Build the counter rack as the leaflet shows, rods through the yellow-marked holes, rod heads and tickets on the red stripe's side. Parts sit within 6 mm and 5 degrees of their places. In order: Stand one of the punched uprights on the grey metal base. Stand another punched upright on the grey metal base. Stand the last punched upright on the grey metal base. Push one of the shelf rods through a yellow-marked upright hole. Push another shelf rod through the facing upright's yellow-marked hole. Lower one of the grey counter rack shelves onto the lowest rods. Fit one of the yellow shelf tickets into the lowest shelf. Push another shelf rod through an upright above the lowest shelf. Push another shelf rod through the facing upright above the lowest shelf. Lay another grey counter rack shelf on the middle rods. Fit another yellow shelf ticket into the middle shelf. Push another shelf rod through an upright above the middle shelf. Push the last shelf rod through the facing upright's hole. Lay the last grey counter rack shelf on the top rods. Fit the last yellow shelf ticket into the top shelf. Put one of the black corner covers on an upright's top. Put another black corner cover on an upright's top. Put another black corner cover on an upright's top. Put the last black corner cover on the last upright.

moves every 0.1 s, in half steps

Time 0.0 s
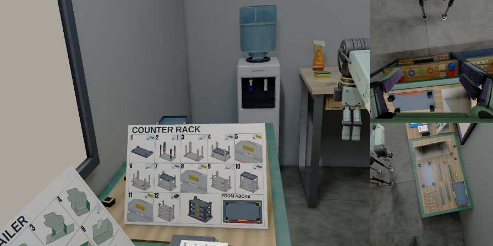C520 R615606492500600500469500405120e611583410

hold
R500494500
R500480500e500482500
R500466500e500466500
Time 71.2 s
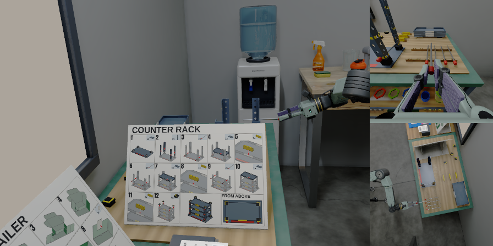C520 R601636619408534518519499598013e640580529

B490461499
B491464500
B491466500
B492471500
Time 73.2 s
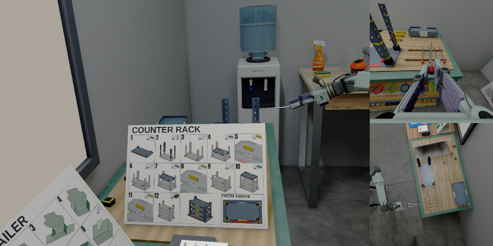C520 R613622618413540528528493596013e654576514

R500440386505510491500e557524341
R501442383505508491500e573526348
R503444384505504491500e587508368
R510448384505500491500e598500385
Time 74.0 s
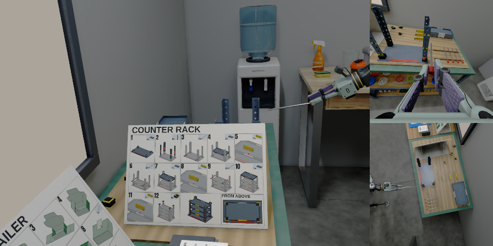C520 R617604565418549529524484596013e691581463

R485544394497492503500e581556444
R475564400495494509500e573570451
R468574403494496511500e573576458
R468576403494498511500e575576468
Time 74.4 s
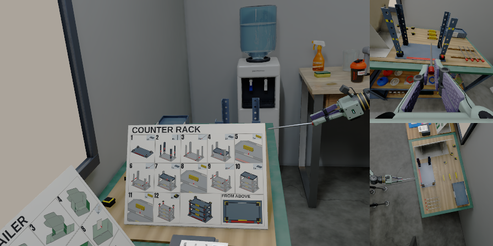C520 R612616545414545524521488597013e709595452

R469578401493498509500e576578474
R471578400493496509500
R471576400494496511500e571564489
R472572403494498511500
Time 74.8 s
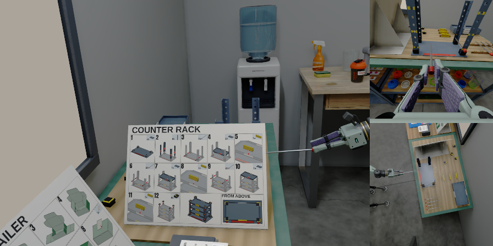C520 R606632524410539521520495598013e725611447

R474566413495498509500
R478554429496498506500e537566507
R485538452496498506500e525562509
R492520475e514540507
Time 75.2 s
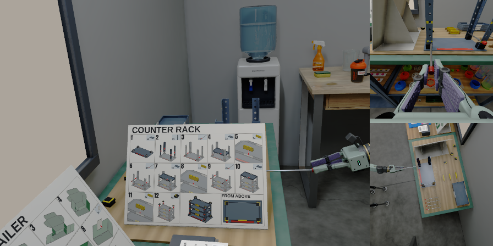C520 R601645508408534519520500598013e734624448

R496506491e502520506
Re501506502
hold
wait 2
R500500500501500502500
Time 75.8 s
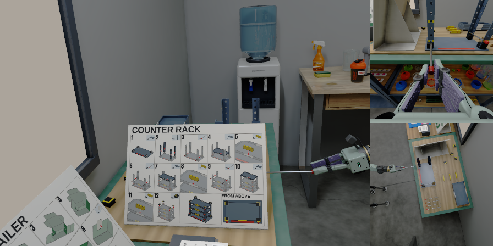C520 R601645507408534518519500598013e734627449

R497498499501500508500e506538510
R493498499502500510500e507548512
R491498499e501532508
R490498502e491518506
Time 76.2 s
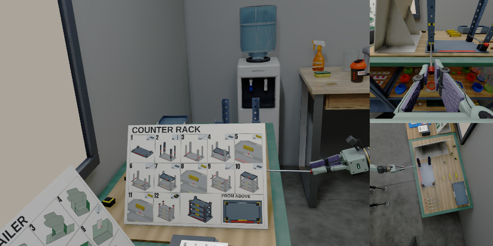C520 R599645507406530518519500598013e735634451

R488500503e489512504
R490500502
R492500501
hold
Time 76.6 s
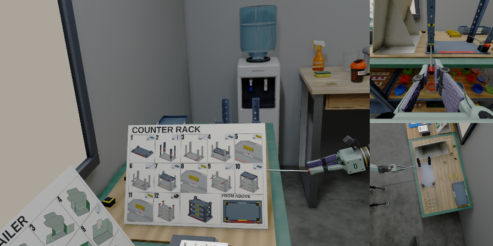C520 R597645507406530519519500598013e733635451

hold
hold
R474500506
R444500512
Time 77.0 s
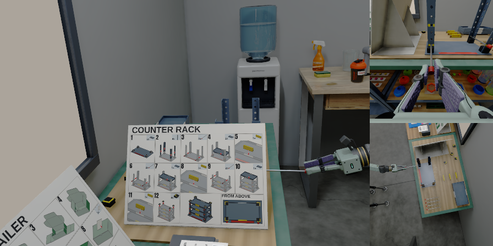C520 R593645508406530519520500598013e730635451

R431500515e426502510
R427498516e425496511
R426498515e426496515
R428500514e430498519
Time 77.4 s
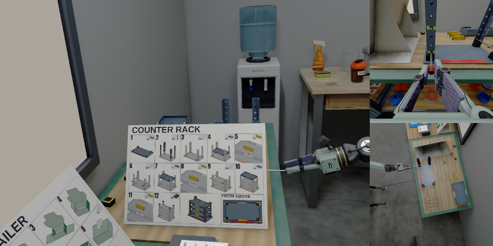C520 R577645511406530519520500598013e714635454

R430500513e435496520
R438498512
R454498508
R470498506
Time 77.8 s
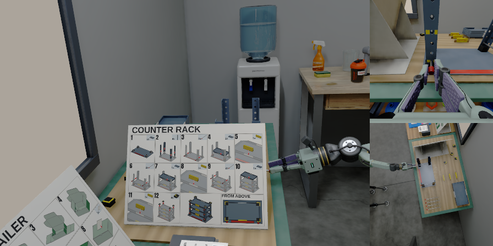C520 R565645513406530519519500598013e702633458

R486498502
R496500500
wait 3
R500500500
R496500500
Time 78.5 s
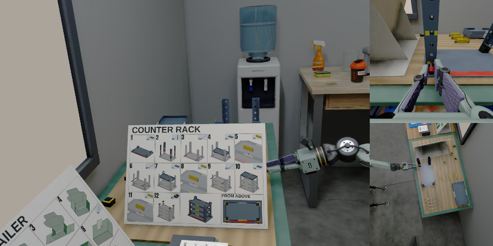C520 R564645513406530519519500598013e700633458

R492500501
R489500500
R487500501
R487500501
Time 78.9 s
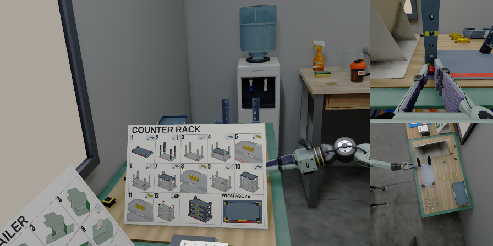C520 R562645514406530519520500598013e698633459

R489500500
R490498502
R487498501
R492500501
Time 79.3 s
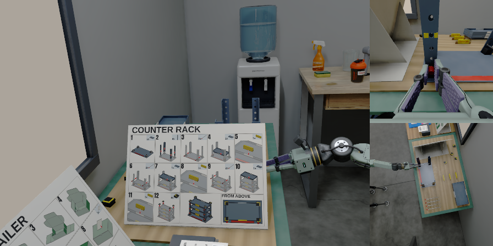C520 R559645514406530519520500598013e696633460

R500500500
hold
hold
hold
hold
